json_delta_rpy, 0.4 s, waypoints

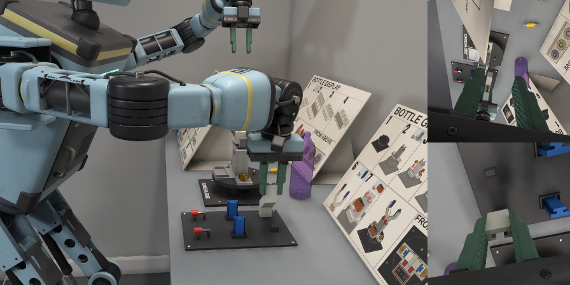R 590 -199 87, -1 5 -100, -98 -21 0, 26. L 501 212 364, 7 -37 -93, 98 19 0, 33. Base. Camera 527 -1025 425, -8 96 -28, 100 9 3

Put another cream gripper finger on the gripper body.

{"right": {"position": {"x": 0.0, "y": 0.0, "z": 15.5}, "grip": 0.00}, "base": {"forward": 0.1, "left": 0.1, "turn_left": 0.0}}
